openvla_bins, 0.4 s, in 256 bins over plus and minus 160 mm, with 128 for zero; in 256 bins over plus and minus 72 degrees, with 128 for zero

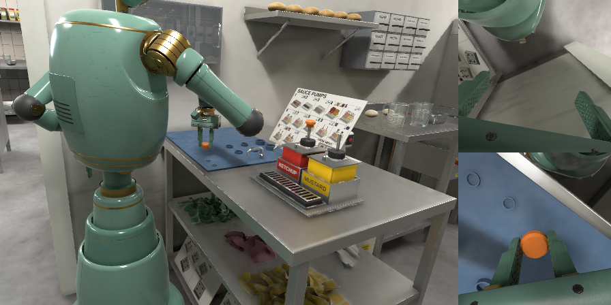R -96 -35 1254, -5 95 32, -97 -12 20, 32. L -560 105 1367, -6 94 33, -98 -11 14, 110. Base. Camera 1271, 5 -95 -32

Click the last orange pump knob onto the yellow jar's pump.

185 117 85 128 142 133 1 128 128 128 128 128 128 255 128 128 128
